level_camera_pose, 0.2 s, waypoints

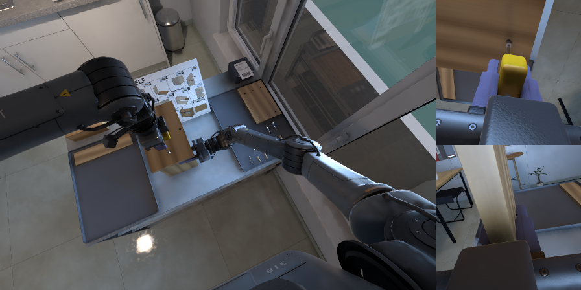R -160 768 204, -92 -1 -40, -40 0 92, 20. L -178 539 197, 0 100 0, 37 0 -93, 26. Base. Camera 964, 0 94 33, 100 0 0
R460692301408499460460500592020 L455635299500600500537500407026 B500500500

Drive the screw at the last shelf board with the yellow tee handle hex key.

R460692301408500460460501592000 L455635299500600500575500434000
